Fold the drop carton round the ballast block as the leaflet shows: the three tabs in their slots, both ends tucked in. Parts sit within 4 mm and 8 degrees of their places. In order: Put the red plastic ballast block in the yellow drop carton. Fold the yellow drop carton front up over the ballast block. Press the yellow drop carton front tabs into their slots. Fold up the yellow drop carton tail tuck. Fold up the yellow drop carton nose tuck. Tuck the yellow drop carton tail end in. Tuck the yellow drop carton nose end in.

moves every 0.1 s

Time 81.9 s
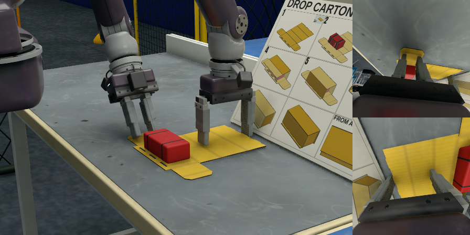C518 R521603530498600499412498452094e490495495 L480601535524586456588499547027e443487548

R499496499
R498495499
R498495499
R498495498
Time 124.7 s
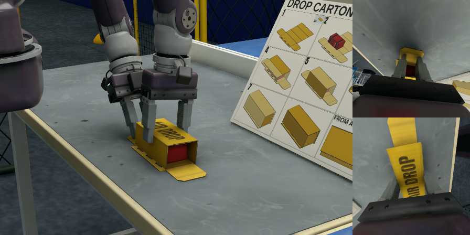C518 R491596514488599494411487457061e480476493 L480601535524586456588500547027e443487548

R498501500502498497500
R498502500502498497500
R498502500502498497500
hold
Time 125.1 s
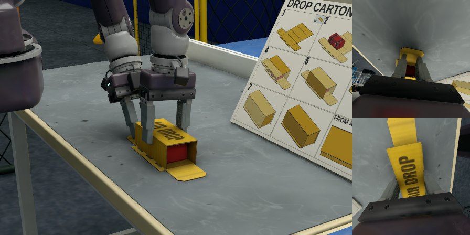C518 R490596514491599495411490456061e479476493 L480601535524586456588500547026e443487548

hold
hold
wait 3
R498501500501498498509
hold
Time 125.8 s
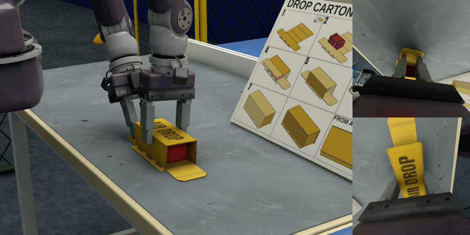C518 R490597513492600496411491456062e479475494 L480601535524587456588500547027e443487548

hold
R498500499501499499509
R498501499
hold
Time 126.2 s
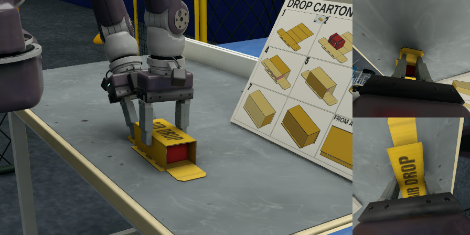C518 R490597513494600497411493455062e478475494 L480601535524586456588500547027e443487548

R499501500
R499502500501500499500
R499502500501500499509
hold
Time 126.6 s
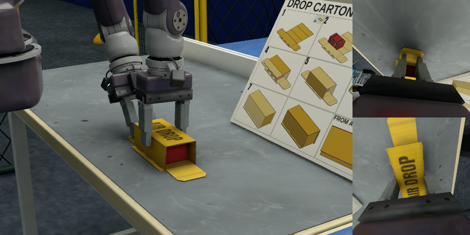C518 R490597513495600498411494456062e478475494 L480601535524586456588500547027e443488548

R499502499
R498502499500499499500
R498502499
R498502499501499499500
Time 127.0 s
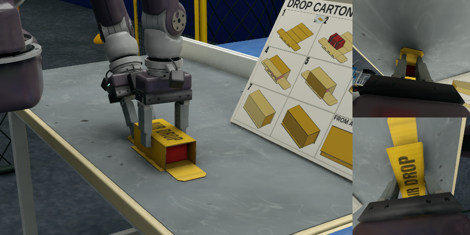C518 R490597513496600498411495455063e478475494 L480601535524586456588500547027e443488548

R498502499
R499502499500500499509
hold
R498502499
